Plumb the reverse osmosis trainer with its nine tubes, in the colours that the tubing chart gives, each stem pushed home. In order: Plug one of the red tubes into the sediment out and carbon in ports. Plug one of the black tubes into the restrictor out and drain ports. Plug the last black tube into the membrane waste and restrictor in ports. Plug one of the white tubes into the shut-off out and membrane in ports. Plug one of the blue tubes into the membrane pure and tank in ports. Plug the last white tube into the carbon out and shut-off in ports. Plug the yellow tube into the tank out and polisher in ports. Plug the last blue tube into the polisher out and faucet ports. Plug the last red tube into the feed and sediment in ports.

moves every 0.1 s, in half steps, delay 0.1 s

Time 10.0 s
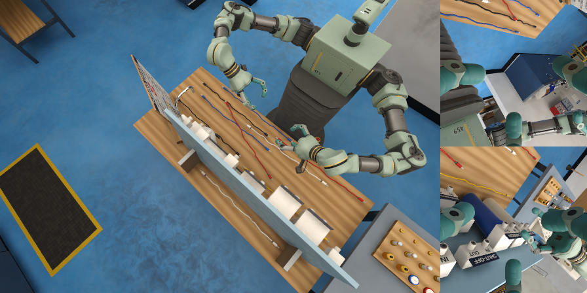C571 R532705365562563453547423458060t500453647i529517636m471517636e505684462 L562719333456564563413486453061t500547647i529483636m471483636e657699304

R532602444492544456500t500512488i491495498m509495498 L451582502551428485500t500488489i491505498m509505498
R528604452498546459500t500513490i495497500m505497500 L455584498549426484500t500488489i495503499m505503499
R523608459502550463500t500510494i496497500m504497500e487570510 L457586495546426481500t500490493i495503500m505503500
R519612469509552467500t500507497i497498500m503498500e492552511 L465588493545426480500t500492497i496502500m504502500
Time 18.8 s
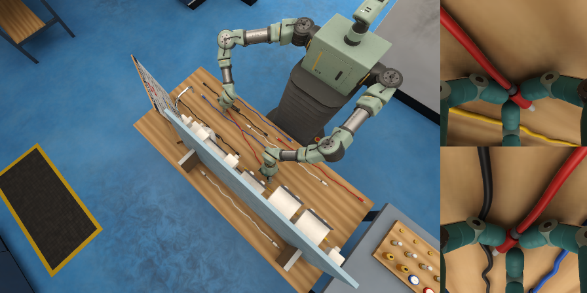C571 R494826435484596524409495460011t500483632i510507631m492509630e502725475 L559826315509595471586507550011t500515632i510492630m493491630e612729326

Ri486491489m512490490 Lt500490494i492507494m506509494
Lm503509496
R501496501t500513493i489491492m506490494 L503496500t500489494m503509496
R501488501t500511494i492493493m504492495 L503490500
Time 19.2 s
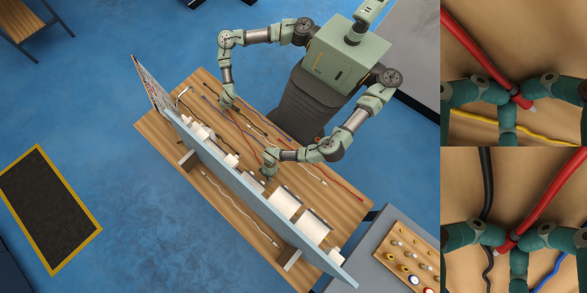C571 R494826435484596524409495460009t500484632i508508630m495509629e502725475 L559826315509595471586507550009t500515632i509493630m496491629e612729326

R501480501i492492493 L503480500i492507494
R501466501t500512494i491492493m505491495 L503466500
R504456501 L503456500
R503446503 L504446499
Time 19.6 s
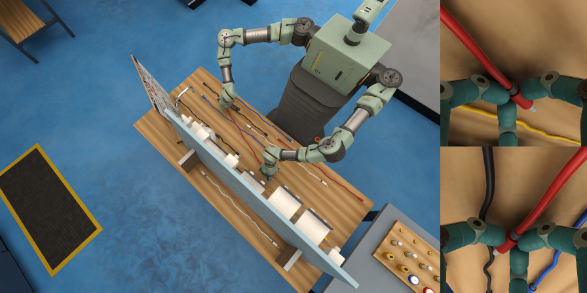C571 R493822435484596524409495460009t500484633i508508631m495509630e502722476 L559823315509595471586507550009t500515633i509493630m496491629e612726324

R503442503 L504442499
R503454503 L504454499
Rt500512492i490491491m505491493 L504472499t500487493i490508492m505510494
Rt500514491i489491490m507490492 Lt500486491i488509490m507511492
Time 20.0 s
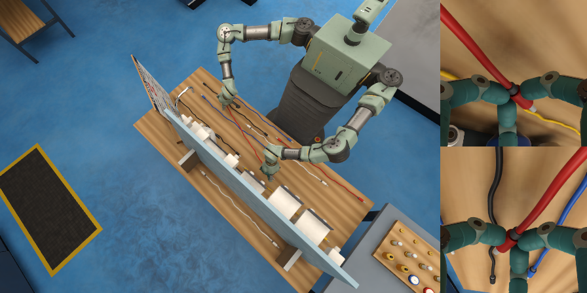C571 R494815435484596524409495460009t500484633i508508631m495509630e502718479 L559816315508595471586507550009t500515633i509493630m496491629e613720323

Rt500515490i487490488m508489490 Lt500485490i486510488m508512490
Ri486489487m509489489 Lt500484490i486510488m509512490
R501496501
B500501500
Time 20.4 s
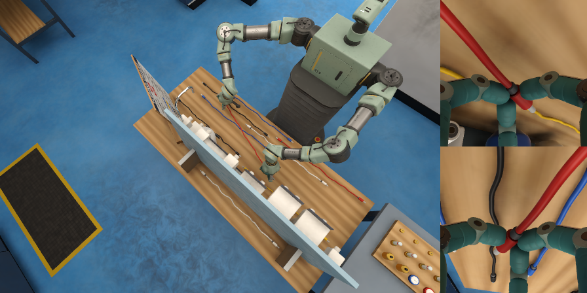C571 R494815435484596524409495460009t500484633i508508631m495509630e501718479 L559815315509595471586507550009t500514633i510492631m497490629e613720323

R501496501 B500507500
B500517500
B500530500
B501542500
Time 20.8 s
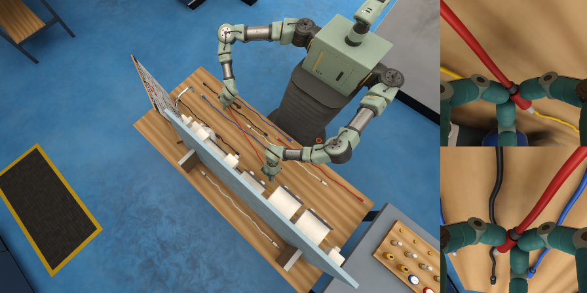C571 R497815431484596524408495460009t500484633i508508631m495509630e506718474 L563815311509595471586507550009t500514633i510492631m497490629e618720318

L510498493 B501552500
B501560499
B501564499
B501566500
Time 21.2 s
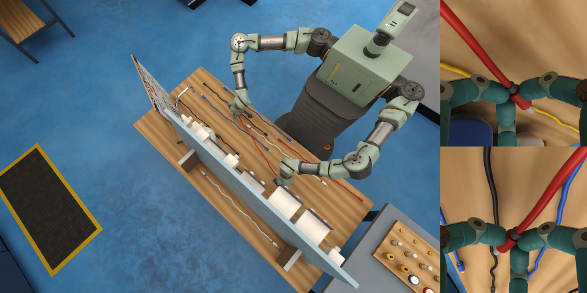C571 R516815413484596525408495460009t500484633i508508631m495509630e524718457 L581815293509595471586507550009t500514633i510492631m497490629e635720301

B501564500
B501561500
B501554500
B501546500
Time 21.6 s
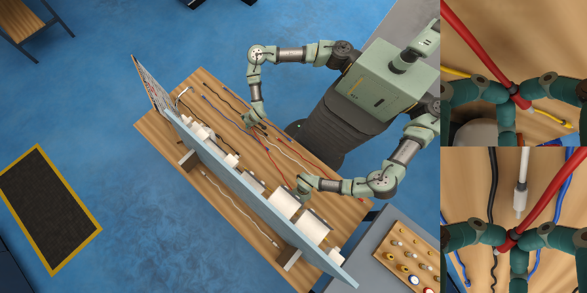C571 R534815395484596525408495460009t500484633i508508631m495509630e542718439 L600815274508595471586507550009t500514633i510492631m497490629e653720283

B501535500
B500524500
hold
hold
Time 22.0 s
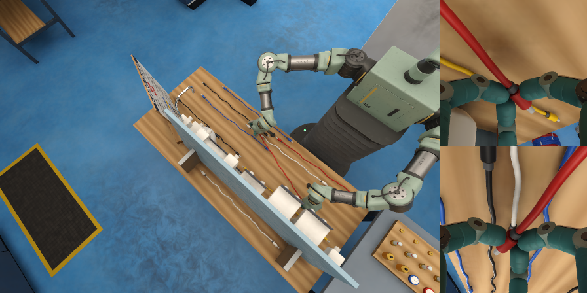C571 R542814387483595525408494460009t500484633i508508631m495509630e550718432 L608815266508596472586507550009t500514633i510492631m497490629e661720275

Lt500487491i487509489m507512491
Lt500485490i485510487m508513489
hold
hold
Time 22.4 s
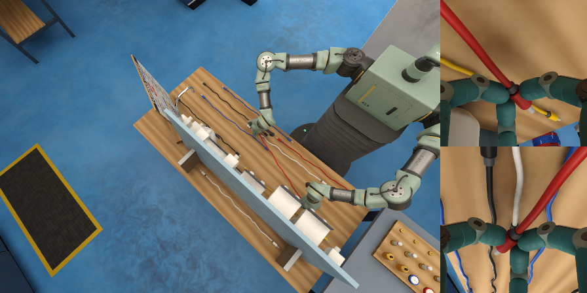C571 R541815389484596524408495460009t500484633i508508631m495509630e549718432 L606815268509595471587507550009t500514633i510492631m497490629e661720276

hold
hold
hold
R510480481497486500500 L514484497500510503500
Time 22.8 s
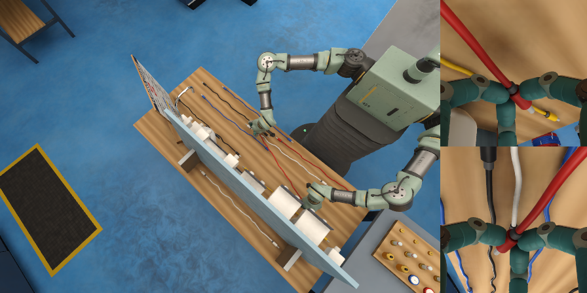C571 R541815388484596524408495460009t500484633i508508631m495509630e549718432 L607815267509595471586507550009t500514633i510492631m497490629e661720275

R519460460496472501500 L527468490501518504500
R529440439492460503500t500514491i488491489m507489492 L539454482502526507500
R534430427492454503500t500511493i491492492m504491494 L545448482503532508500t500487491i487509489m506512491
R534426425489452503500 L545444485504534510500t500488493i490508492m504511494
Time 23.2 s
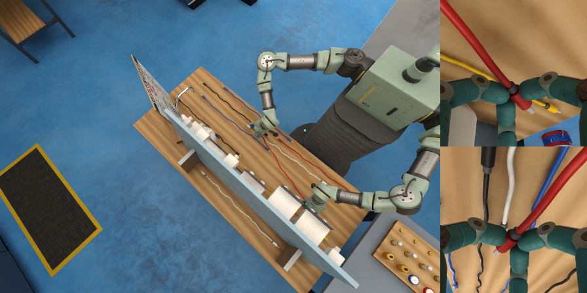C571 R544808380479596518417492445009t500484633i508508631m495509630e549715430 L611810265503596471591509539009t500514633i509492631m497490629e668715270

R536428423490450502500 L544440487503534508500
R534428425490450502500m505491494 L539438488504534507500
R536428423490448502500 L538436490503534508500
R537430422492448503500 L535436490504536507500
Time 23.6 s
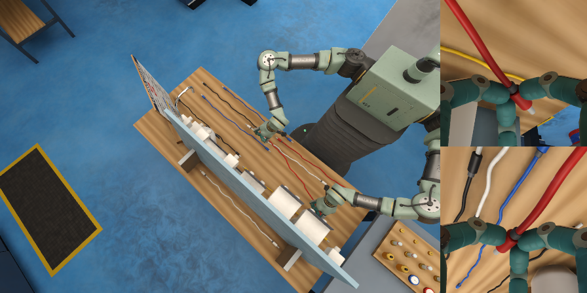C571 R549797368475597506435488425009t500484633i508508631m495509630e549710426 L617801263493596473597513522009t500514633i509492631m497490630e680708263

R538430420489448503500 L534436491503536508500
R540432422489450503500 L528434494503534508500
R541432420490450502500 L525434497503534508500
R543434422490450502500 L520432500503534508500
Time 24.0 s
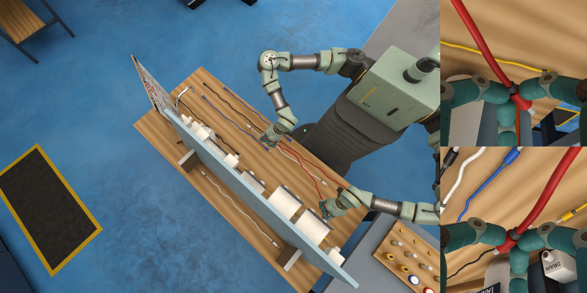C571 R554787355473596494458483411009t500484633i508508631m495509630e549706421 L621791262484596477598517503009t500514633i509492631m497490630e692703259

R544436417490450502500 L514432505503534508500
R544438417489450503500 L509430508503534508500
R547438414489448503500 L502430513504536507500
R548438413489448503500 L495428514504536507500
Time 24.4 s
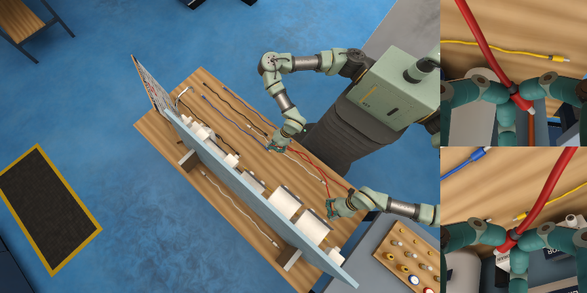C571 R561777341475595481484477404009t500484633i508508631m495509630e549703415 L623781263476595482596522485009t500514633i509492631m497490630e701699257

R551438410490448502500 L489430520503536508500
R552440409490450502500 L481430523503534508500
R555440406490450502500 L475432529503534508500
R557442404489450503500 L469434532503534508500
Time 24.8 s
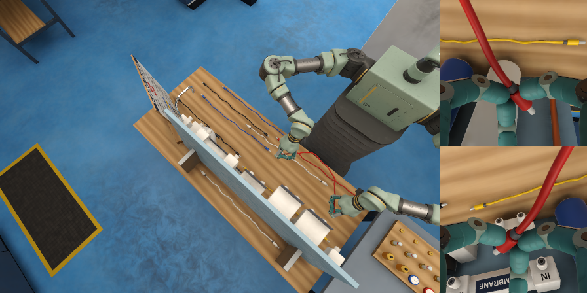C571 R569768326481594471511472405009t500484633i508508631m495509630e550700406 L620770266469595490591526467009t500514633i509492631m497490630e704695257

R558444403489448503500 L465434533503534508500
R557446404489448503500 L462438533503534508500
R558448406489450503500 L459440533503534508500
R557450407489450503500 L455444532503534508500
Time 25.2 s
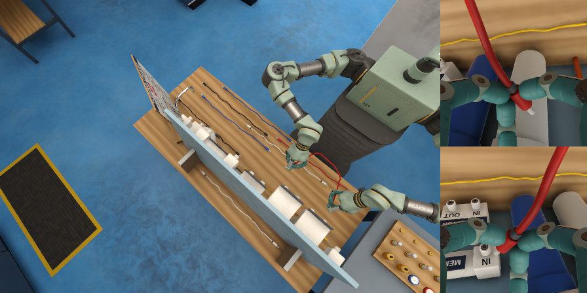C571 R578760311489592461538468413009t500484633i508508631m495509630e553698396 L614760271464593497582531452009t500514633i509492631m497490630e703692258

R554450404489450503500 L451448530503536508500
R547452400490450502500 L444450523503534508500
R538456398490452502500 L438454515504534507500
R519466409492462500500 L441464501504526507500
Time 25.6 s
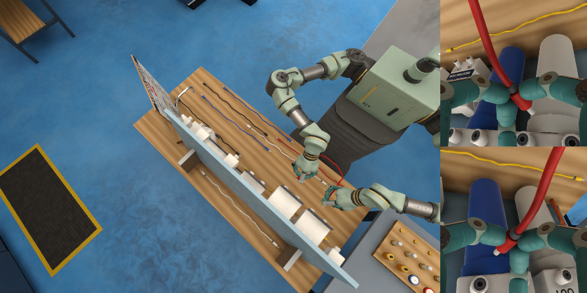C571 R585753295499589455560464428009t500484633i508508631m495509630e557699385 L605753275460592506570535438009t500514633i509492631m497490630e698692259

R502476426493474502500 L449476489503518506500
R494486455 L466486489
hold
L494496500
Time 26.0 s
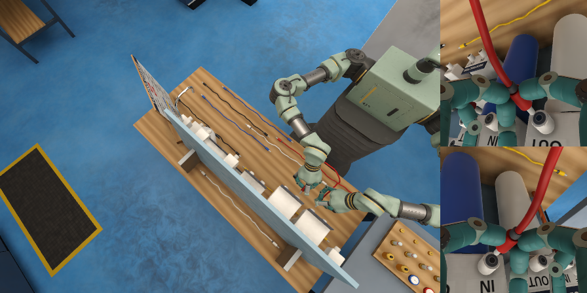C571 R585750285504588453568463436009t500484633i508508631m495509630e559700379 L598750273459590511564537433009t500514633i509493631m497490630e693693260

hold
hold
hold
hold
hold
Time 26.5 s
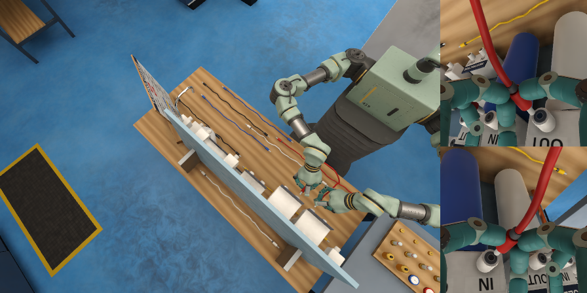C571 R585750285504588453568463436009t500484633i508508631m495509630e559700379 L598750273459590511564537433009t500514633i509493631m497490630e693694260

hold
hold
hold
hold
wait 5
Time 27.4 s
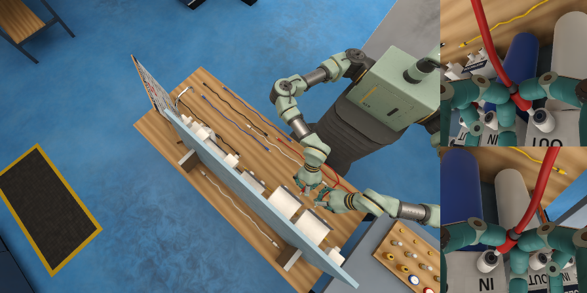C571 R585750285504588453568463436009t500484633i508508631m495509630e559700379 L598750273459590511564537433009t500514633i509493631m497490630e693694260

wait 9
R499498499499504501500 L500496497506498494500
R494498494497508503500 L496496493510496490500
R493498493 L493496490510496490500
R491496492 L493496493
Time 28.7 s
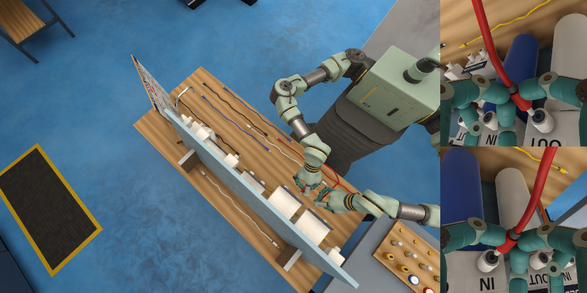C571 R585750284502588452566463435009t500484633i508508631m495509630e560700379 L598750273461591513566537435009t500514633i509493631m497490630e691694260

R493496493 L494498494
R494496494 L494496494
R494498494 L496496493
R494498494 L493496493
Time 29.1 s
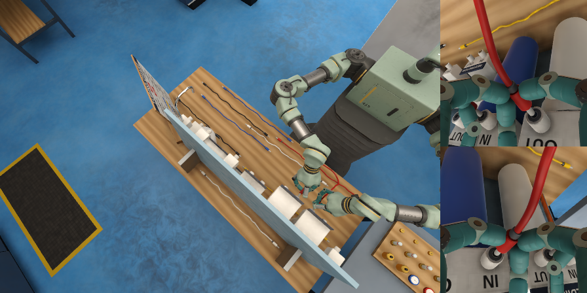C571 R583750282501587452566463435009t500484633i508508631m495509630e560700378 L596750271463592514567537436009t500514633i509492631m497490630e689694261

R494498494
L496498499
hold
hold
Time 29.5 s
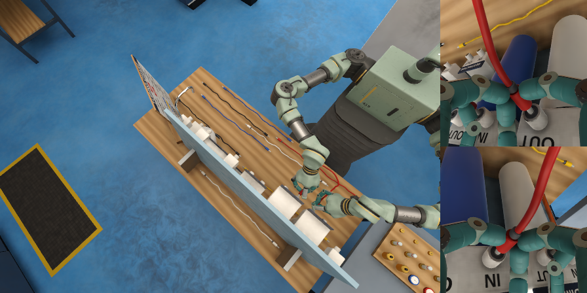C571 R582750281501588452566463435009t500484633i508508631m495509630e560701377 L596750270463592514567537436009t500514633i509492631m497490630e688694261

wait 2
R497496497 L497498497
R493496493 L491498492e483498506
Rt500512493i490491491m506490493 L489496489i489509491m505511493e479498507
R493498496t500513492i489490490m507489492 L487496487t500486491i488509489m507512491e482500507
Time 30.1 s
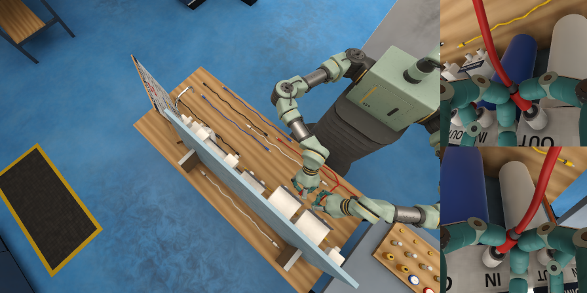C571 R582750281501588452566463435009t500484633i508508631m495509630e561701377 L595750270463592514567537436009t500514633i509492631m497490630e687694261

Rt500514491i487490488m509488490 L490498487493496504500t500485490i486510488m508513490
R497498497t500515490i487489487m509488489 L491498489489494509500t500484490i485511487m509513489
R493498493 L491496489485490513500
R487498487 L490496487485490516500t500484489
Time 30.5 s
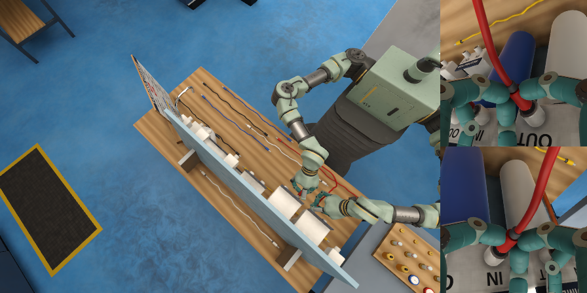C571 R581750280501587452566463435009t500484633i508508631m496509630e561701376 L594750269461591511568537436009t500514633i510493632m497490630e688693261

R486498486 L490496487490494510500
R486498486 L491498492499500501500
hold
hold
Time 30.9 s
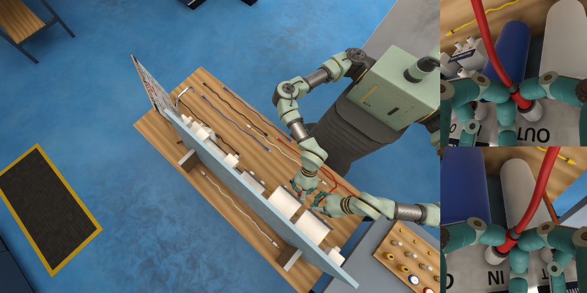C571 R580750279501588452566463434009t500484633i509508631m496509630e561702375 L593750268457590506568537436009t500515634i510493632m498491630e688693261

R497498497 L497496497
R501498504 L501496501
hold
hold
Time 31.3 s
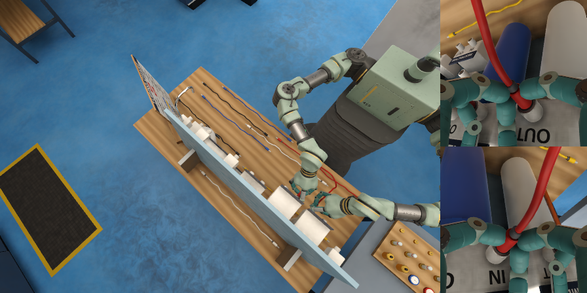C571 R580750279501587452566463434009t500484633i508508631m496509630e561702375 L593750268458590507568537436009t500515634i510493632m498491630e689693261

L501498501
hold
hold
L501496501501500499500
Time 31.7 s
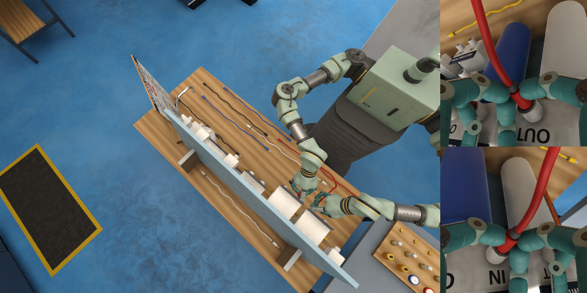C571 R580750279501587452566463434009t500484633i508508631m496509630e561701376 L593750268457590507568537436008t500515634i510493632m497490630e689693261

L500496500504500496500
L497494497
L494496494
Rt500511493i491492491m505490493 L493496493
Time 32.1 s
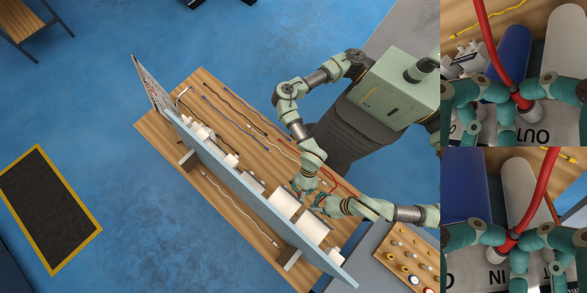C571 R580750279501587452566463434009t500484633i508508631m495509630e561701376 L593750268459591509568537437008t500515634i510493632m498490630e688693261

Ri491492492 L491496492
Rt500512493i490492491
Rt500513492i489491490m507489491
Rt500514491i488490488m509488489 L496496496
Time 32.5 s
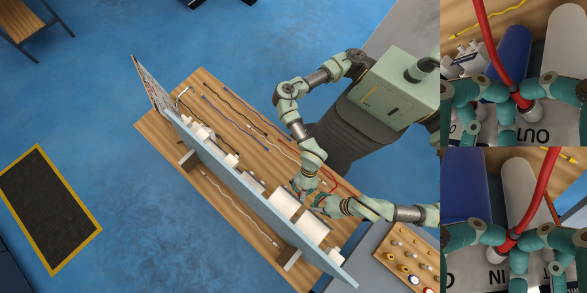C571 R580750279501587451566463434009t500484633i508508631m495509630e561702376 L593750268459591509568537437009t500515634i510493632m498491630e688693261

Rt500515490i487489487m510488488 L499496499
L500496500
Rt500511493i491492491m506490492
Rt500511494i492492492m505490493
hold
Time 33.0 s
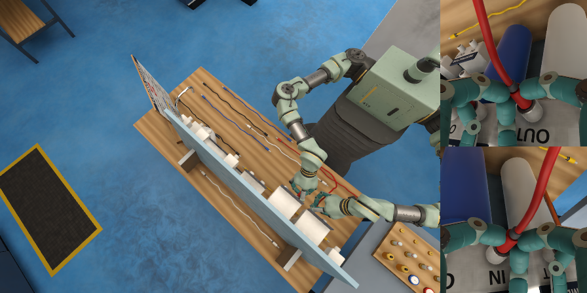C571 R580750279501587452566463435009t500484633i508508631m495509630e561702376 L593750268459591509568537437008t500515634i510493632m498491630e688693261

hold
Rt500506497i495496496m503495497 L500496500t500491495i492505494m505506495
R503496503t500500499i499500500m501500500 L503496503t500501500i499500500m501500500
R503492506t500498500i501501500m499501500 L506490503t500502500i501499500m499499500
R503484511t500497500i503501500m497501500 L510484504t500503500i503499500m497499500
R506474520t500497500i504502500m496502500 L517472505t500504500i504498500m496498500
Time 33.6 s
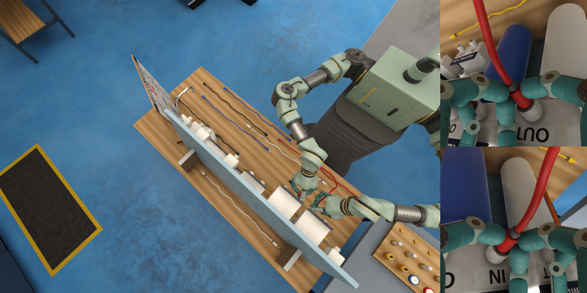C571 R580749280501588452566463434012t500482633i509509632m494510630e561701376 L594749268459591509568537437012t500517634i511492632m497490631e689693261

R508466532500502500500t500496500i506502500m493502501 L530466509500498500500t500505500i505497500m489496501
R504468562501510501500t500499500i506501501m492501502 L557468516500490497500t500503499i504498500m488498501
R496480593503520500500t500500499m493500502 L588482521501480496500t500500498i503499500m490501501
R479506616507530498500m495499501 L609510522498470493500t500499499m494502501
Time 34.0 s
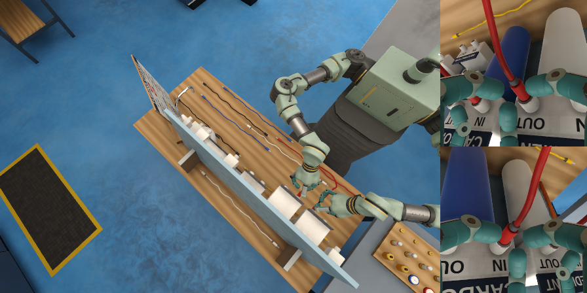C571 R580745287499588452563463432022t500479633i515510632m486511632e558697382 L601745269460591507571536440023t500521633i516490632m486488631e696689260

R465530625510538498500i502500500m497499501 L621538522500462492500
R454550625510542498500 L618562522498458490500m499501501e576492490
R447560624510544498500 L613576524500456489500
R445564622510544498500m499500500 L605584530498456490500
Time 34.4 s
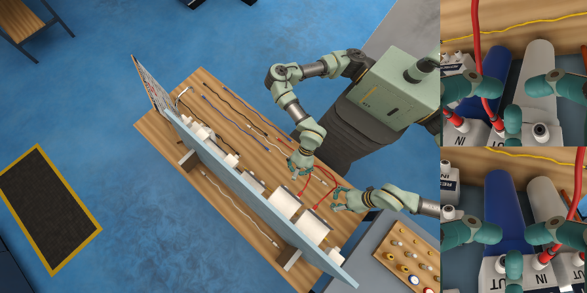C571 R574751307490590457547466418024t500480632i517510632m484510632e553696397 L619753272463593498584532456024t500520633i517490632m483490632e709687258

R445564622511542497500 L598588537498454490500
R445564622511542497500 L588592547498456490500
R444564624510542498500 L580596553498456490500
R444564624510542498500 L570598563498456490500
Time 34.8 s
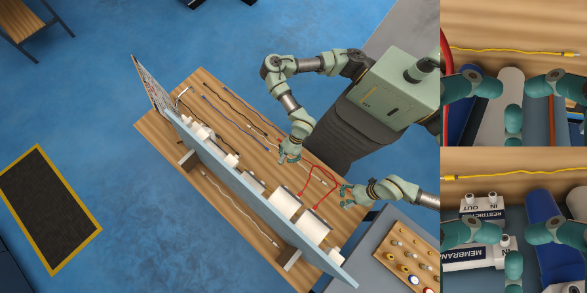C571 R565762326482592465526470408024t500480632i517510632m483510632e550699411 L634768277470595488594527478024t500520633i517490632m483490633e713689257

R444564624511540500500 L560600570498456490500
R444562624511540500500 L548600577498456490500
R444562621510540498500 L539602583497456492500
R444564621510542498500 L528600589496454490500
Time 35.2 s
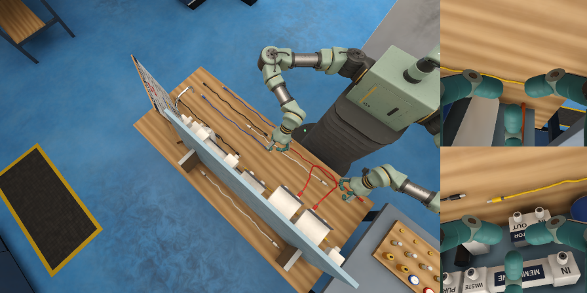C571 R556772345476594475505475403024t500480632i517510632m483510632e549703426 L643784288479596481598522500024t500520633i517490632m483490633e702696257

R444564621510544498500 L520596592494454492500
R444566621510544498500 L507592590494454492500
R444566621511544500500 L498586591496454493500
R442566620511544500500 L486578586496456493500
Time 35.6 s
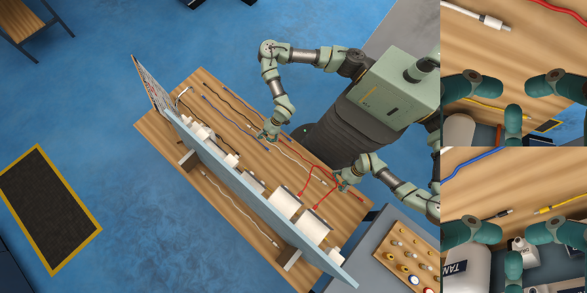C571 R547783364473595486482480404024t500480632i517510632m483510632e550709440 L645799302489596474596517523024t500520633i517490632m483490633e679706264

R442564620511544500500e515520565 L477568581496456493500
R442564620510542498500 L464556571496458493500
R444564618508542500500 L454544561498460493500
R444564618508542500500 L444532552498460493500
